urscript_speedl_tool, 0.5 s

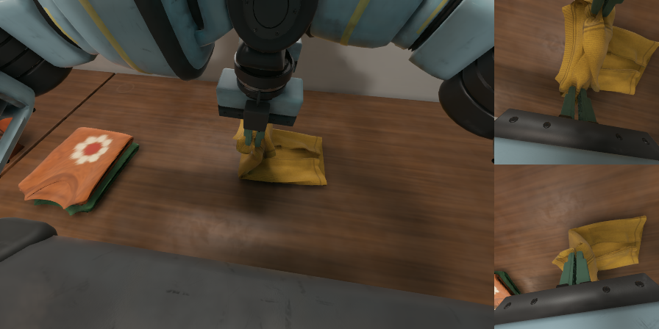R 35 242 349, -7 99 -8, 99 6 -14, 3. L 13 242 217, -5 99 9, 99 6 -14, 8. Base. Head 8 57. Camera 1116, 0 84 55, 100 0 0

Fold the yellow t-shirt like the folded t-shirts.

speedl(in_tool([0.005, 0.083, 0.049, 0.23, 0.00, -0.02]), a=5) # right
rq_move(255) # right
speedl(in_tool([-0.004, 0.082, 0.047, 0.23, 0.01, 0.02]), a=5) # left
rq_move(239) # left
set_base([0.000, 0.000, 0.000])
set_head([0.00, 0.00])
